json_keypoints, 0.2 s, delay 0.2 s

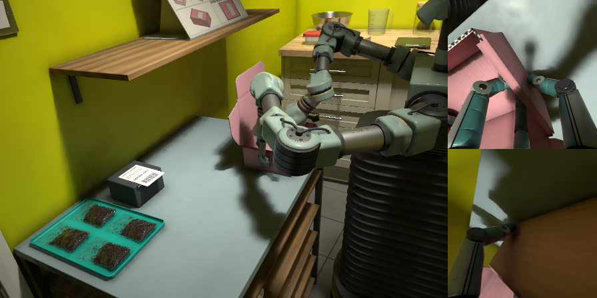R 513 30 820, 63 0 -77, -20 97 -16, 7, tips 0 -19 146, 5 5 143, -7 2 143. L 459 257 843, 0 0 -100, 1 100 0, 11, tips 0 16 146, 9 -8 143, -9 -8 143. Base. Camera 87 1147 1413, 45 -75 -48, -88 -47 -8
{"right": {"points": [437.0, 29.6, 913.4, 515.6, 17.0, 822.6, 510.2, 42.5, 818.3], "thumb": [0.0, -19.3, 145.7], "index": [5.3, 4.7, 142.7], "middle": [-7.1, 2.0, 142.7]}, "left": {"points": [459.0, 256.4, 963.0, 459.4, 272.3, 843.0, 459.0, 241.0, 842.9], "thumb": [0.0, 16.2, 145.6], "index": [9.2, -8.4, 142.7], "middle": [-8.9, -8.4, 142.8]}, "base": [0.0, 0.0, 0.000]}

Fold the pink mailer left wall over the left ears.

{"right": {"points": [430.5, 28.2, 903.9, 514.6, 20.0, 818.1, 510.6, 39.3, 814.7], "thumb": [0.0, -12.8, 142.9], "index": [2.4, 1.6, 140.9], "middle": [-2.2, 1.1, 140.6]}, "left": {"points": [459.6, 256.2, 962.3, 459.7, 266.5, 842.3, 459.5, 246.5, 842.2], "thumb": [0.0, 6.8, 141.5], "index": [5.4, -3.2, 139.7], "middle": [-4.7, -3.2, 140.3]}, "base": [-0.1, -0.1, 0.000]}
